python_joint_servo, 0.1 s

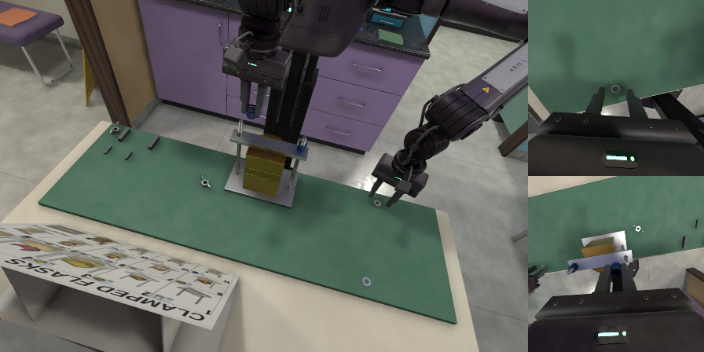R joints 128 20 -113 108 -70 31 2, 428 -44 1119, 1 0 -100, -9 -100 0, 18. L joints 100 71 -124 117 -66 -8 -67, 376 321 900, 0 0 -100, -35 -94 0, 40. Torso joints 790. Base. Camera 873 47 1466, -63 -6 -77, -24 96 12
right.servo_j([2.241, 0.345, -1.967, 1.889, -1.223, 0.540, 0.032])
right.gripper.move(0.018)
left.servo_j([1.745, 1.234, -2.161, 2.034, -1.159, -0.137, -1.169])
left.gripper.move(0.040)
torso.move(0.790)
base.move(0.000, 0.000, 0.000)

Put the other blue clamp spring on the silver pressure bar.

right.servo_j([2.278, 0.394, -2.012, 1.960, -1.190, 0.544, 0.041])
right.gripper.move(0.008)
left.servo_j([1.745, 1.234, -2.161, 2.030, -1.158, -0.135, -1.173])
